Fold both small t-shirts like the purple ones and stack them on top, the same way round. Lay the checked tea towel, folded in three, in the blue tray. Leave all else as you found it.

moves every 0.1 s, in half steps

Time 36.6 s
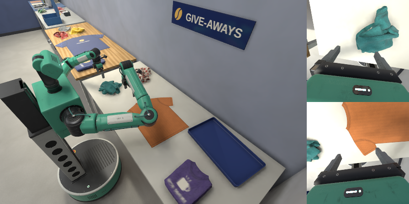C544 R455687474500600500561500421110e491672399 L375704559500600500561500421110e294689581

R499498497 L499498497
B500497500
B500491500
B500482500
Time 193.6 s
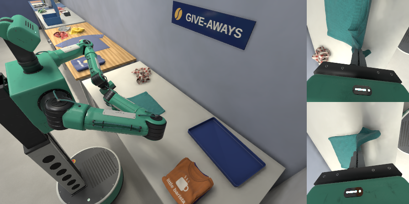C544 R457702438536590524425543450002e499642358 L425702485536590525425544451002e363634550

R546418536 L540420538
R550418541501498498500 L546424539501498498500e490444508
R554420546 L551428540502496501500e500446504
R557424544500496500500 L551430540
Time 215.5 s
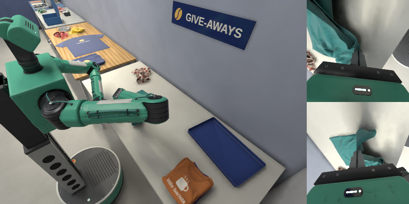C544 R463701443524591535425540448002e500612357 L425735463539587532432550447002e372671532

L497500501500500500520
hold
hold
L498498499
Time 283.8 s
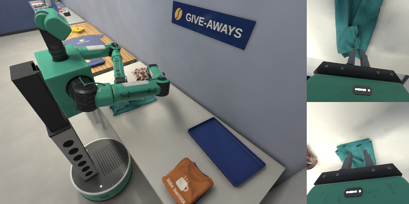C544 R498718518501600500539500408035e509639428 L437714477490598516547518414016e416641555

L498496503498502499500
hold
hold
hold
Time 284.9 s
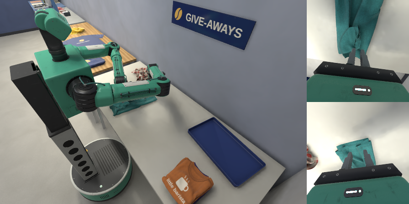C544 R498717518501600500538500408035e509638428 L437714478491598515546517413016e415641556

R515494488500516500500 L486492534495516497500
R524494482500526500497 L483490553490524496500
R527494479500532500500 L484490566488532497500
R530494479500536500500 L490490572486534496500
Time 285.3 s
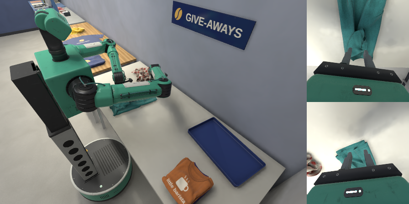C544 R503716514500600500521500402038e511638424 L434712489495599510531511406038e403637567

R530496479500536500500 L496490569487534494500
R525496483500536500500 L505492563489534495500
R523496486502536501500 L513496558489536495500e436474533
R521496490502534504500 L521498556492536495500
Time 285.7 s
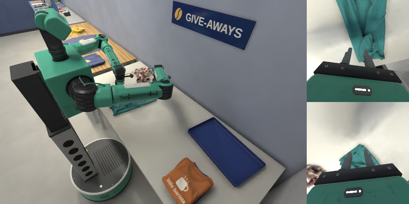C544 R509716511500600500494500400038e513638420 L435711503500600501506501400038e386631577

R520498491504534505500 L527500558495536492500
R517500492506532506500 L535500560497536493500
R514502493505532508500 L541502566497538493500
R515504495505532508500 L547502568497536493500
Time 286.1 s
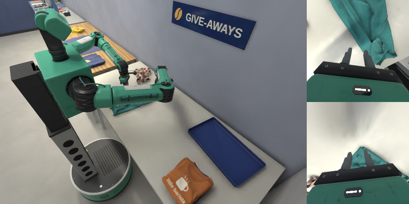C544 R513716509496600504469502405038e514640416 L442711516505600496478497402038e377628581

R515504498505532508500 L551502568497536493500e488492504
R514504497506532506500 L556500564497536493500e496492502
R511502498506532506500 L559500559497536493500e506498499
R507504500505532508500 L562502556497536493500e515504495
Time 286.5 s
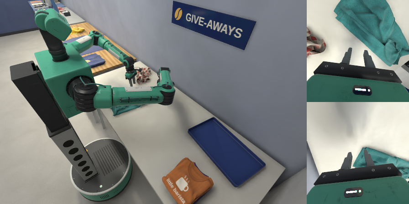C544 R516717509492599509447504415038e514642413 L455712531508599492453496412038e375627582

R505506503505532508500 L562504552497536493500e524508492
R501506506504526505500 L566508545498532492500e531512489
R500502512502522504500 L570510535498526492500
R494502517504520505500 L573514527498524492500
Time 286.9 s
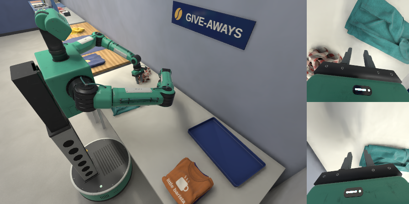C544 R517719511490599514431503428038e514644413 L469714541510599487433497426038e381629579

R486506522503520507500 L579518522498524492500
R484506525501520506500 L584524513498524492500
R482504529502520504500 L587526508497522493500e575532458
R486504526502516504500 L574520502499518494500
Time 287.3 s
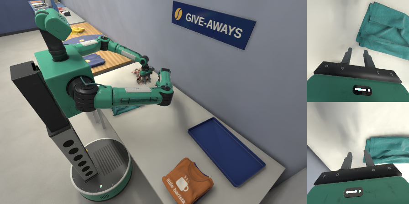C544 R514720517488598517420501440038e512646417 L488719545512598482421499439038e394636572

R488504519502512504500 L552510500500514496500
R492502509 L525504497500508496500
R494498501
hold
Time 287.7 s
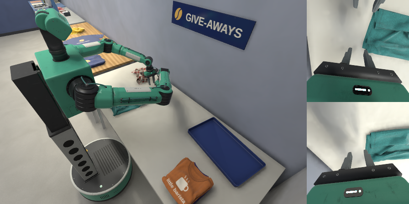C544 R512721520487597518417500444038e511647419 L495721545513597481417500445038e400638569

hold
hold
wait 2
L499496497
hold
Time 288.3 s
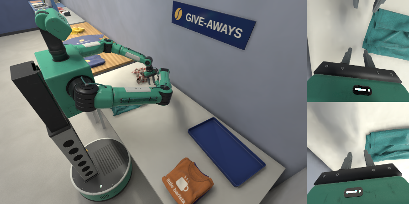C544 R512721520487597518417500444038e511647419 L495721545513597481417501444038e400638569

hold
hold
B496501499
B484503497
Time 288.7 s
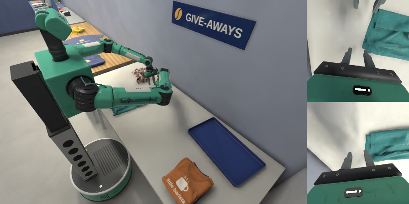C544 R512721519487597518417499444038e511647418 L495721544513597481417500445038e399638568

B469506493
B461507491
R492490495 B462507492
B472505494
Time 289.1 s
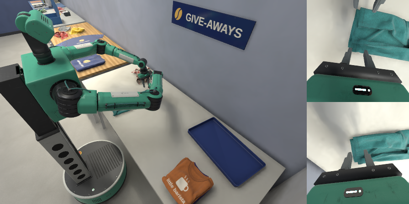C544 R498720508488597519416501446038e497646408 L481719534513597481415501447038e389638562

B487503497
hold
hold
hold
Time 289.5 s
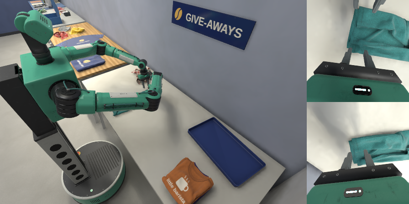C544 R499722509487597518416499446038e494647407 L482722534512597481415500447038e387639559

hold
hold
hold
hold
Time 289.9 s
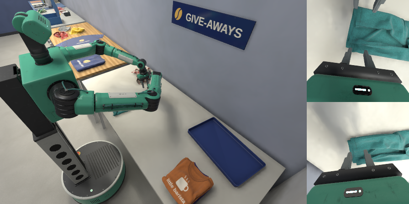C544 R498721508488597519416500446038e494647407 L481720533513597481415501447038e387638560

hold
hold
R496512495 L498512496
R494528494 L498528496
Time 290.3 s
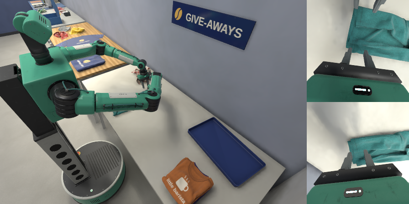C544 R498723507488597519416500446038e494647407 L481723533513597481415501447038e387639560

R493538496 L498538496
R496536500 L500536500
R495536497 L501534498
R494532494 L501532498
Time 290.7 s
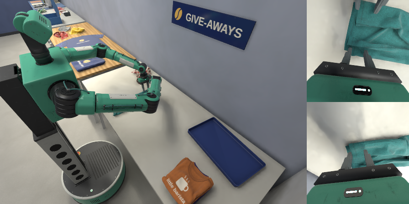C544 R497732507488597519416500446038e492651407 L482731533513597481415500447038e388644557

R496520495 L498518499
hold
L498498499
hold
hold
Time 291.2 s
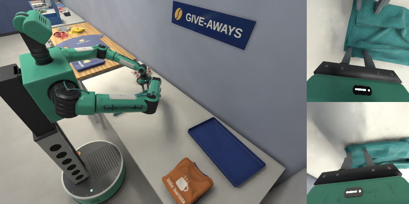C544 R497733507488597519416500446038e492653407 L482733533513597481415501447038e389646557

R499500497 L498502499
R498502499 L498504499
R497508498 L498508499
R497510498 L499510497
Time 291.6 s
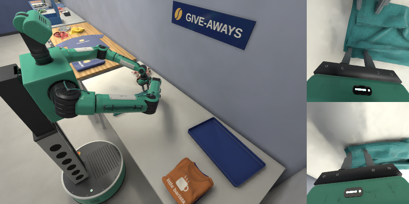C544 R497735507488597519416500446038e491653408 L482734533513597481415501447038e389646556

R498510499 L497510498
R500510500 L498510499
R498508499 L498510499
R499506497 L499508497e511504490
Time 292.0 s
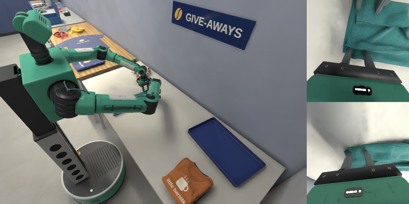C544 R497736507488597519416500446037e491655408 L482736533513597481415501447037e389648555

R499504497
hold
hold
R499504497500500500490 L498506499500500500490
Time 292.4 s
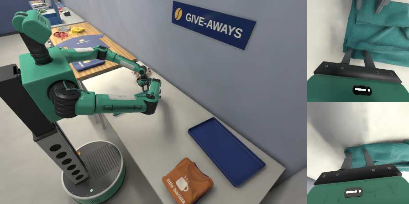C544 R497737507488597519416500446034e491655408 L482736533513597481415501447038e390647555

R499504497500500500490 L498506499500500500490
R498504499498500499490 L498506499500500500490
R498504499498500499490 L499506497500500500490
R498504499500500500491 L499506497500500500490
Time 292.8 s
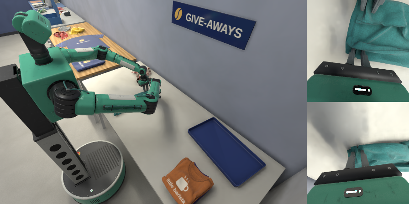C544 R497737507488598519416500446018e491655409 L482736533512597481415500447017e390647555

R499504497500500500491 L498504499500500500491
R498504496500500500493 L498504499500500500491
L498506499500500500495
hold
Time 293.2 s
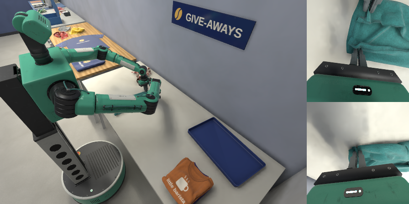C544 R497737507489597519416501446006e491655408 L482736533512597481415500447004e390648555

hold
hold
hold
L497504498500500500490
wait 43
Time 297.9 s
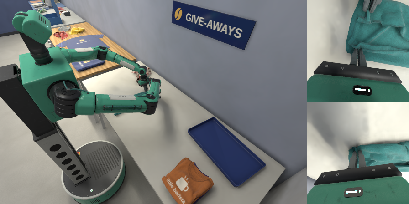C544 R497737507488597519416501446006e491655408 L482736533513597481415500447004e390647555

R498488496 L495488497
R496470495 L490468496
R492448495 L485446493
R485432493 L479430489501500498500e482460524
